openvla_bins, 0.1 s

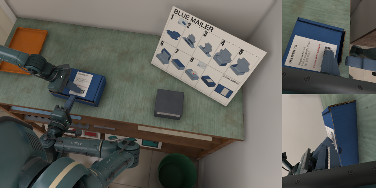R -296 23 962, 24 -77 59, -7 59 81, 6. L -282 -18 989, 55 46 70, -24 89 -39, 0. Base. Camera 984, 1 -40 -92

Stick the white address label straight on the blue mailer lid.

128 128 128 128 128 128 19 128 128 130 128 128 128 0 128 128 128
